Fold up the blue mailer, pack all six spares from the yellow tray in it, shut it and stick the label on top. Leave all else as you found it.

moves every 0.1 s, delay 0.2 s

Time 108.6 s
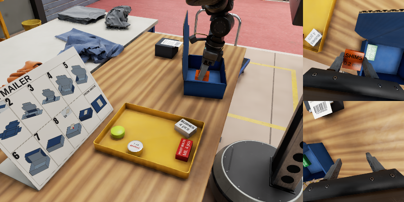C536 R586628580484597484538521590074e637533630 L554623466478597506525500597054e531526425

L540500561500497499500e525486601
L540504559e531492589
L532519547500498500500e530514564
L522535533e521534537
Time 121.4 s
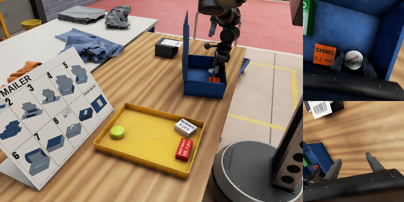C536 R587628580484597484538521590074e637532630 L579655518478598505520500598056e556553482

L500500499
hold
L500491500
L500475501
L498455501
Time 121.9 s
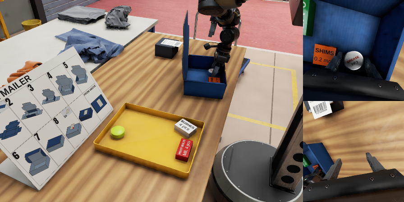C536 R587628580484597484538521590074e637532630 L579655518478598505520500598066e556554481

L497439498e490446507
L491439485e485434500
L482451465499498500500e479437485
L473469446499497500500e473456465
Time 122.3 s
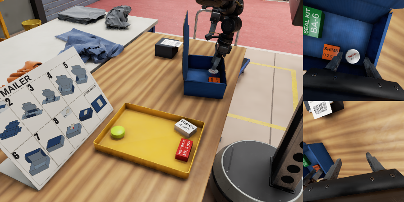C536 R586628580484597484538521590074e637532630 L578640518478597505520499598066e552542483

L467480438499496500500
L465486434499496500500
L465487433500496500500
L465487434500496500500
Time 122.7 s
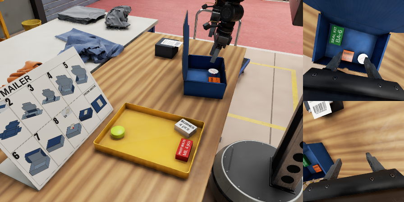C536 R587628580484597484538521590074e637533630 L569625501477597504517500599066e543523471

L466487436499496499500
L466487438499496500500
L464487438500496500500
L460490440500496500500
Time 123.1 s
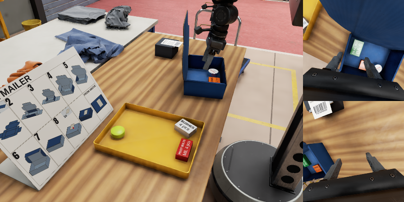C536 R587628580484597484538521590074e637533630 L555620476478597503512500599066e532518441

L456497442500496500500
L450504447500496500500e520514416
L444511453499497500500e521516434
L440516459499497500500e517513456
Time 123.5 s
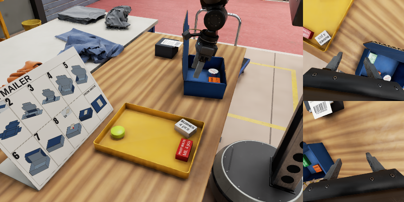C536 R587628580484597484538521590074e637533630 L540616452478597502506500600066e534515404

L438520465500497501500
L438523469500496501500
L439525470500496501500
L439525471500497501500
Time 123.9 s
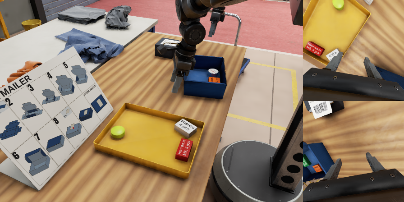C536 R587628580484597484538521590074e637532630 L514623433478598500501500600066e541522383

L438524471500497501500
L438523473500497501500
L437523472500496501500
L442521475500497501500
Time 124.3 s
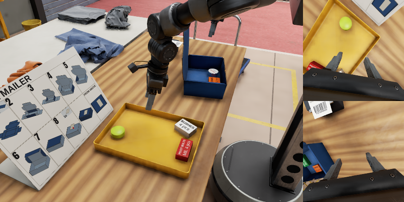C536 R587628580484597484538521590074e637532630 L493632423478598499497500600066e540527385

L451518479500497501500
L466512486
L483506495
hold
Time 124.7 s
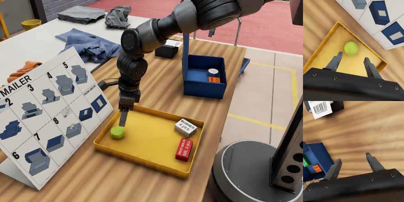C536 R586628580484597484538521590074e637532630 L470640411478598498492500600066e536538399

hold
hold
hold
hold
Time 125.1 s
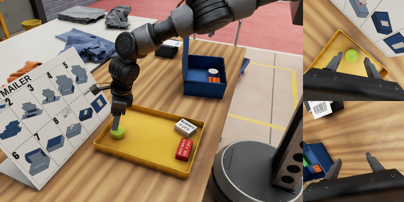C536 R587628580484597484538521590074e637532629 L466641410478597498491500600066e535542405

L500500502
L500500502
hold
hold
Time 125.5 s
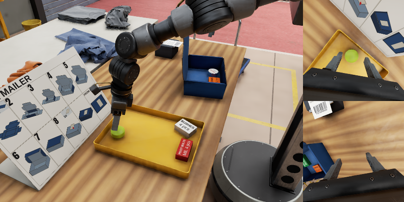C536 R586628580484597484538521590074e637532629 L466642410478597498491500600066e535542405

hold
L503508499500500500510
L505516497
L505523497
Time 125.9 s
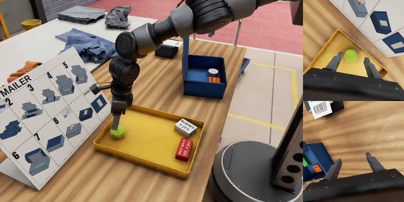C536 R587628580484597484538521590074e637532630 L466642410477597498491500600066e535542405

L503524498
L502523499
L502520500
L500512500
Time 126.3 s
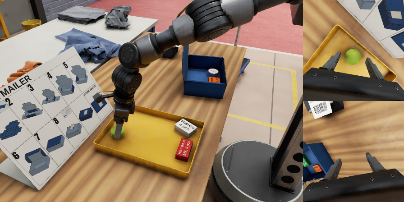C536 R587628580484597484538521590074e637532630 L467650409478597498491500600076e536548407

hold
hold
hold
hold
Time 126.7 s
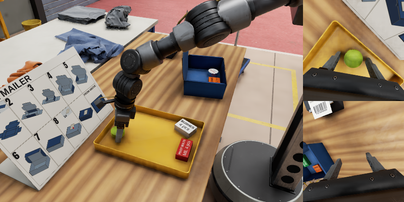C536 R587628580484597484538521590074e637532630 L467655409478597498491500600076e538554411

hold
hold
L501499499
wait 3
L500500500500500500460
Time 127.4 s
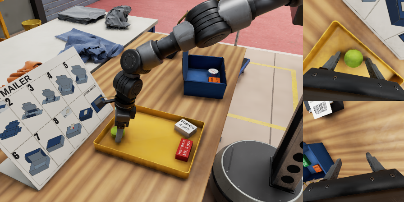C536 R587628580484597484538521590074e637532630 L468655409477597498491500600076e537553411

L500500500500500500460
L500500500500500500460
hold
L500500500500500500460
L500500500500500500460
